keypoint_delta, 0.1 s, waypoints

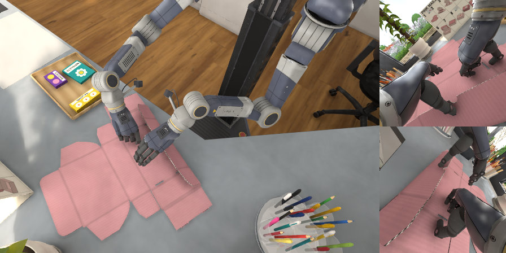R -134 805 424, -1 100 1, 56 1 -83, 28, tips 16 17 107, 16 77 107, 6 44 74, -10 40 66, -21 39 60. L -50 745 338, -17 98 -12, 80 21 57, 96, tips 16 14 122, 21 -105 125, 4 -106 125, -13 -107 121, -28 -105 102. Base. Camera 1554, 10 86 51, 99 -11 0

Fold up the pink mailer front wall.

R501512499496499511500502503t500499501i498507505m500500500l500500500 L495506498497498496507502504t498493502i500498500m500500500l500500500 B500500500
